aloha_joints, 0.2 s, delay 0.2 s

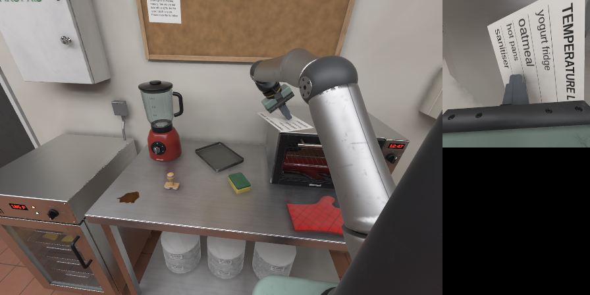R joints -29 35 -13 68 -31 81 9, 642 89 276, 17 -59 -79, -21 76 -62, 0. Torso joints 552. Base. Camera -162 269 579, 86 10 -51, 12 -99 1
[-0.501, 0.616, -0.221, 1.181, -0.544, 1.415, 0.149, 0.00, 0.552, 0.000, 0.000, 0.000]

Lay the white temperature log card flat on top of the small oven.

[-0.427, 0.624, -0.232, 1.177, -0.542, 1.364, 0.085, 0.00, 0.552, 0.000, 0.000, 0.000]
